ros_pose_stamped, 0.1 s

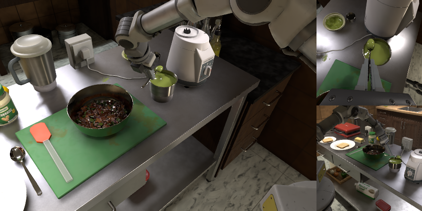R 531 433 117, 45 -21 -87, -43 -90 0, 6. Camera -145 390 621, 72 1 -69, 6 -100 5
pose: {position: {x: 0.5315, y: 0.4332, z: 0.1165}, orientation: {x: 0.943, y: -0.212, z: 0.252, w: 0.054}}
gripper: {position: 0.0056}

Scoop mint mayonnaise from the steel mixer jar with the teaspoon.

pose: {position: {x: 0.5316, y: 0.4331, z: 0.1166}, orientation: {x: 0.943, y: -0.212, z: 0.251, w: 0.055}}
gripper: {position: 0.0004}
